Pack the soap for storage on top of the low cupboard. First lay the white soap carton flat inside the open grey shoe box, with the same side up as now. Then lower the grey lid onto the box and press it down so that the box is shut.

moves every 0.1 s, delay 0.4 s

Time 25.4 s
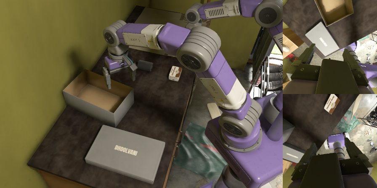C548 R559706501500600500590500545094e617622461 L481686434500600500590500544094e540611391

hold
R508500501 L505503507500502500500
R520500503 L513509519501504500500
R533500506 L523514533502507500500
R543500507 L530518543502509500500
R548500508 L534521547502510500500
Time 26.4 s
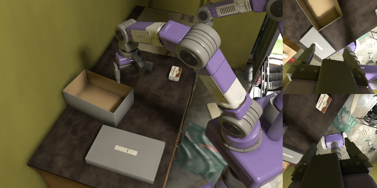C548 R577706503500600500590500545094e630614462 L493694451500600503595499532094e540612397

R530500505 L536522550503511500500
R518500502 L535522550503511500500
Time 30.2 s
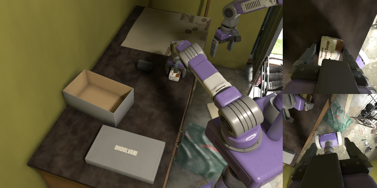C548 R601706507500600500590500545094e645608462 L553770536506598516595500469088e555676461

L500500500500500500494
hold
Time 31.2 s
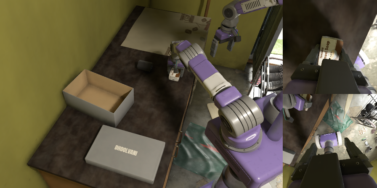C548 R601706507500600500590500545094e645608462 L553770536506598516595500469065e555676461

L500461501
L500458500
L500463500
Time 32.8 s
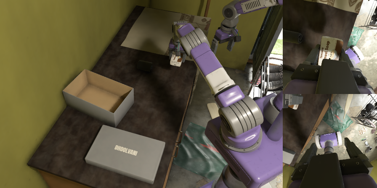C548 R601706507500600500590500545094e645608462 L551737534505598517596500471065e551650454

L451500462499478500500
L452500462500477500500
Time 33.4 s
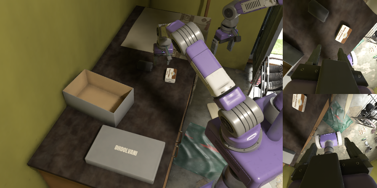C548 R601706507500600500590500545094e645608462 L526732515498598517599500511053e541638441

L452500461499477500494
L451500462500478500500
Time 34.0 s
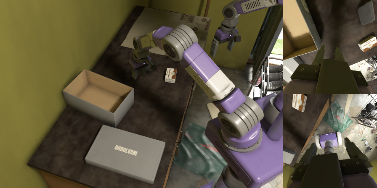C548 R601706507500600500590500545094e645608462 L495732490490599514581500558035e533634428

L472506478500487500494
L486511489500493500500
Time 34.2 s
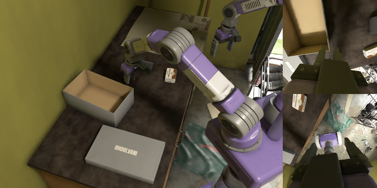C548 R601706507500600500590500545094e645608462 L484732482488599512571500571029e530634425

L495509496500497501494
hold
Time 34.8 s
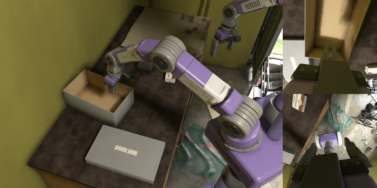C548 R601706507500600500590500545094e645608462 L466735468485598508547500588011e524639421

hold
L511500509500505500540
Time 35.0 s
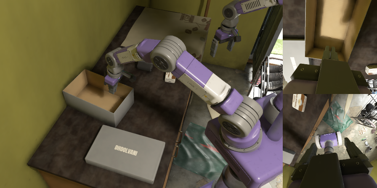C548 R601706507500600500590500545094e645608462 L466735468485598509548500588007e524639421

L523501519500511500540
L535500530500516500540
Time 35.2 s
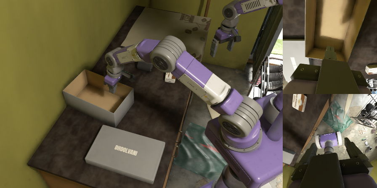C548 R601706507500600500590500545094e645608462 L466735468485598509547500588000e524639421

L542500535499519500540
L547500538500520500540
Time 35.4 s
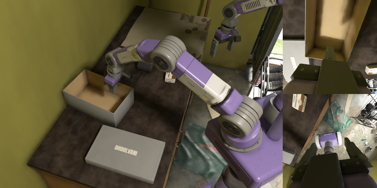C548 R601706507500600500590500545094e645608462 L466735468485598509548500588000e524639421

L548501539500521500540
L548501539500522500540e511500514
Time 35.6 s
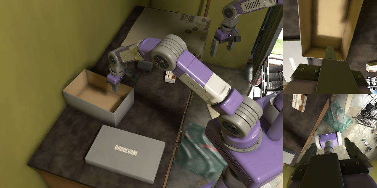C548 R601706507500600500590500545094e645608462 L472736473486598510556500583000e527637423

L549501539500522500540
L548501538500521500540
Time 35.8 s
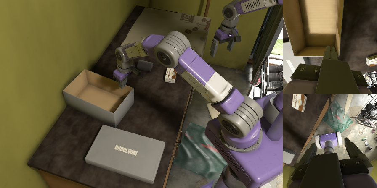C548 R601706507500600500590500545094e645608462 L480735479487599511565500576011e528636425

L549501539500522500500
L548501539500522500500
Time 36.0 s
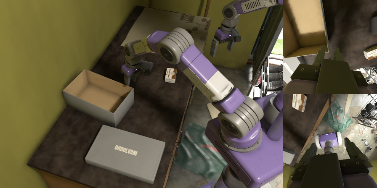C548 R601706507500600500590500545094e645608462 L490736487489598513576500565039e531636428

L548501539500522500500
L548501538500521499500
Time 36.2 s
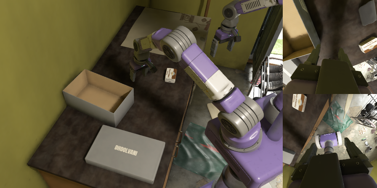C548 R601706507500600500590500545094e645608462 L500736496491598515586500552068e534636432

L548501538500521499500
L547502537500521500500
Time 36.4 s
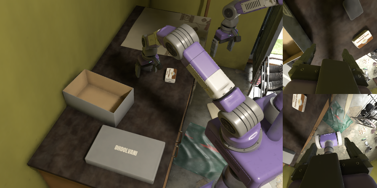C548 R601706507500600500590500545094e645608462 L511736504493598516593500537094e537637436

L544506535501520500500
L531519525501514500500
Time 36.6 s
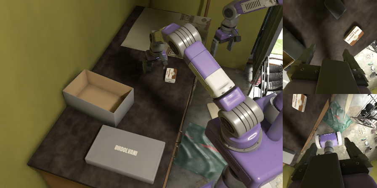C548 R601706507500600500590500545094e645608462 L521736512496599517598500521094e540639441

L517531514500508500500
L506532506
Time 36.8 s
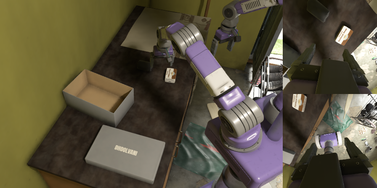C548 R601706507500600500590500545094e645608462 L531736520499599517600500506094e544643446

L501526502
L499515499
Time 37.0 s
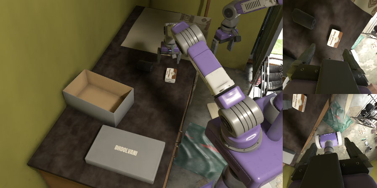C548 R601706507500600500590500545094e645608462 L543738529502598517599500488094e549650453

hold
L500500500
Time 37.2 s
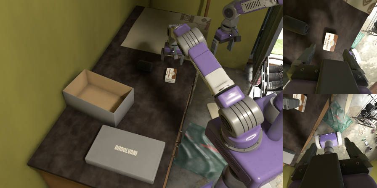C548 R601706507500600500590500545094e645608462 L546746532503599516599500483094e550656455

hold
L500502500
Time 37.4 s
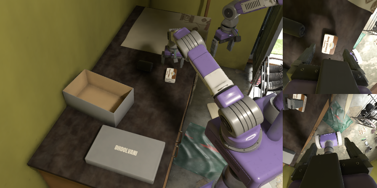C548 R601706507500600500590500545094e645608462 L546751532503599517599500483094e550658456

L500513500500501500500
L501526501500502500500
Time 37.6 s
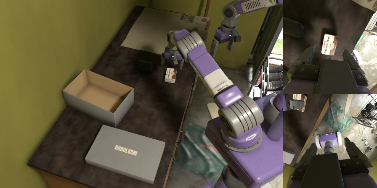C548 R601706507500600500590500545094e646608462 L546751532503599517599500484094e550658456

L501533501500502500500
L500531501
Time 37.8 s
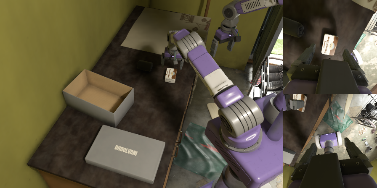C548 R601706507500600500590500545094e645608462 L546751532503599517599500484094e550658456

L500527500
L500523500
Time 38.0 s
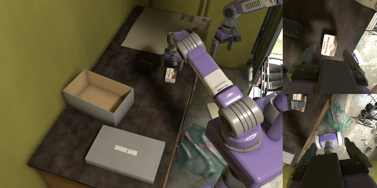C548 R601706507500600500590500545094e645608462 L546755532503599517598500483094e550660456

L500514500
hold
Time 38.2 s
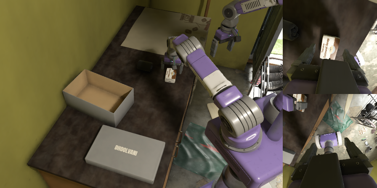C548 R601706507500600500590500545094e645608462 L546762532503599517598500481094e550665458

L500500500
hold
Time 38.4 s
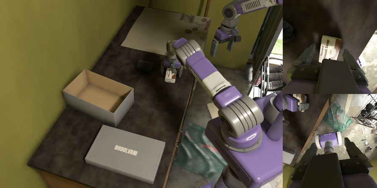C548 R601706507500600500590500545094e645608462 L546768532503599517598500481094e551672459

L500500500500500500494
hold
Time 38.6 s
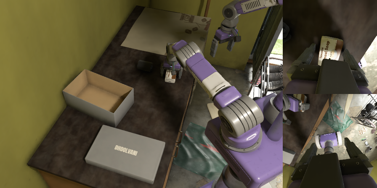C548 R601706507500600500590500545094e645608462 L546770532503599517598500481094e551672459

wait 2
L500500500500500500494
hold
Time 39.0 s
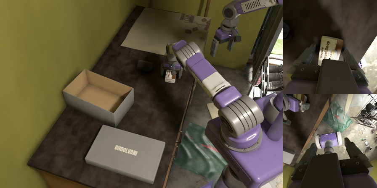C548 R601706507500600500590500545094e645608462 L546770532503599517598500481094e551672459

L500500500500500500494
hold
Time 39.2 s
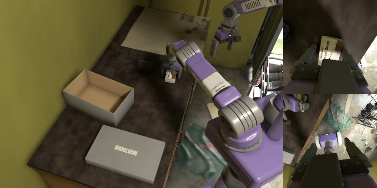C548 R601706507500600500590500545094e645608462 L546770532503599517598500481088e551672459

L500500500500500500494
hold
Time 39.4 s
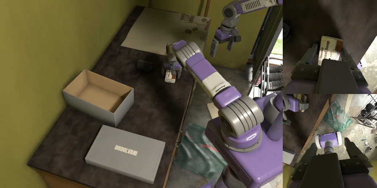C548 R601706507500600500590500545094e645608462 L546770532503599517598500481082e551672459

L500500500500500500494
hold
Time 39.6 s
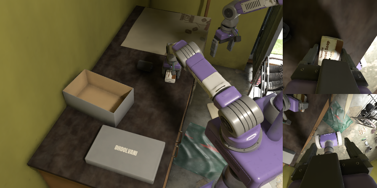C548 R601706507500600500590500545094e645608462 L546770532503599517598500481076e551672459

L500500500500500500494
hold
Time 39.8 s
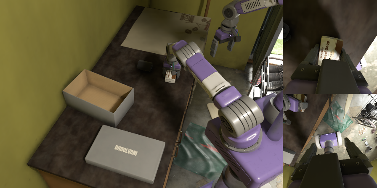C548 R601706507500600500590500545094e645608462 L546770532503599517598500481070e551672459

hold
L500500500500500500504
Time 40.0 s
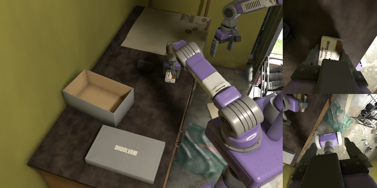C548 R601706507500600500590500545094e645608462 L546770532503599517598500481066e551672459

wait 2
L500487500
L500473500
L500461501
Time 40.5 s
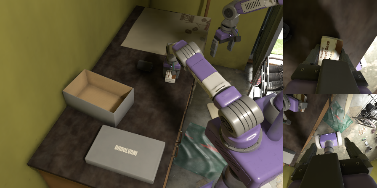C548 R601706507500600500590500545094e645608462 L546770532503599517598500481065e551672459

L500458500
L500463500
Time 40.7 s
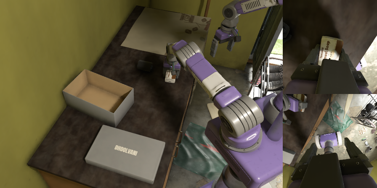C548 R601706507500600500590500545094e645608462 L546770532503599517598500481065e551672459

L501474500
L501487500
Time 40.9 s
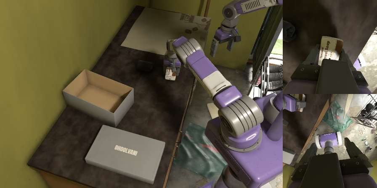C548 R601706507500600500590500545094e645608462 L546762532503599517598500481065e551668458

L500495500
hold
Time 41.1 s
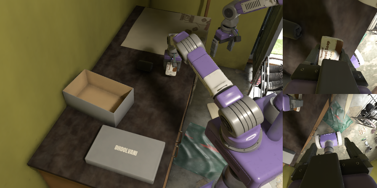C548 R601706507500600500590500545094e645608462 L546753532503598517598500481065e550661457

hold
L500485500
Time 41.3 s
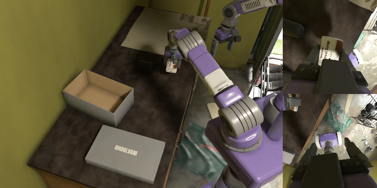C548 R601706507500600500590500545094e645608462 L546749532503598517598500481065e550657456

L498470499
L492462494500497500500
L484465486500493500500
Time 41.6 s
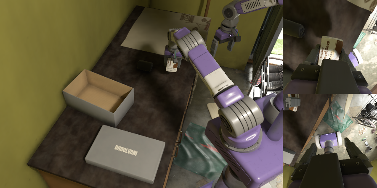C548 R601706507500600500590500545094e645608462 L546748532503599517598500481065e550657456

L469477476500486500500e483475478
L457491466500481500500
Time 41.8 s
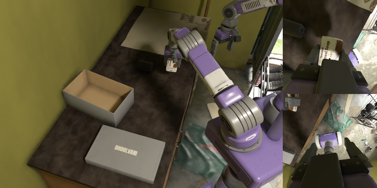C548 R601706507500600500590500545094e645608462 L546746532503599517598500481065e550655455

L451499461500478500500
L450499460500477500500
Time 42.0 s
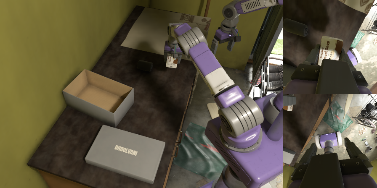C548 R601706507500600500590500545094e645608462 L544736530503598517599500484065e549647451

L450499460499477500500
L450500459499477500500
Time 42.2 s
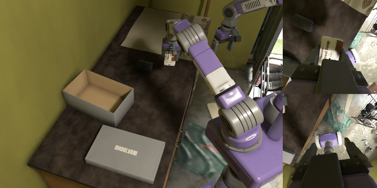C548 R601706507500600500590500545094e645608462 L539733526501598518600500492065e547644448

L450500459500477500500
L450500459500477500500
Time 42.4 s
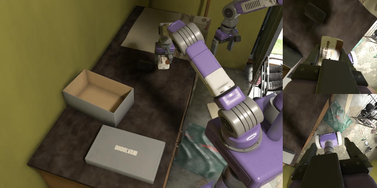C548 R601706507500600500590500545094e645608462 L528732518498598518600500508065e542640443

L450499460500477500500
L450500460500477500500
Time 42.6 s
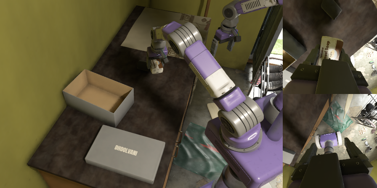C548 R601706507500600500590500545094e645608462 L517732509495598517597500525065e539637437

L450499460500477500500
L451500460500478500500
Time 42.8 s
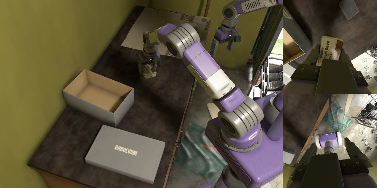C548 R601706507500600500590500545094e645608462 L507732501493598516591500542065e536635433

L453499461500479500500
L457501464500480501500
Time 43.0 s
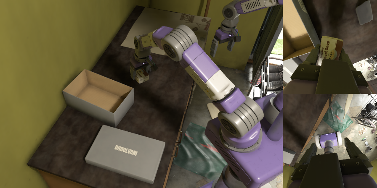C548 R601706507500600500590500545094e645608462 L496732492490598514582500557065e533634429

L470505476500486501500
L484510487500493500500
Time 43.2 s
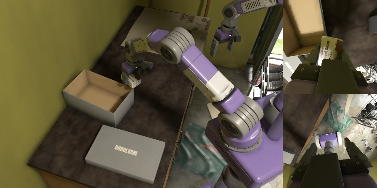C548 R601706507500600500590500545094e646608462 L483732481488598512568500573065e528635424

L494508495499497500500
hold
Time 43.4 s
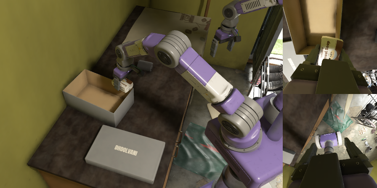C548 R601706507500600500590500545094e646608462 L475732475486599510559500581065e527636422

hold
hold
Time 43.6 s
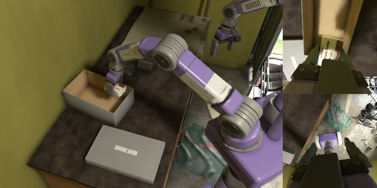C548 R601706507500600500590500545094e646608462 L468733469485598509549500587065e525637421

L500513500
L500527500
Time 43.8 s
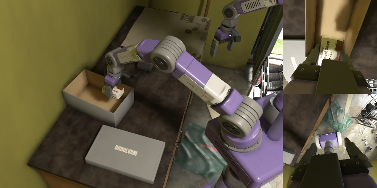C548 R601706507500600500590500545094e645608462 L466735468485599508547500588065e524639421

L501534499
L503530498
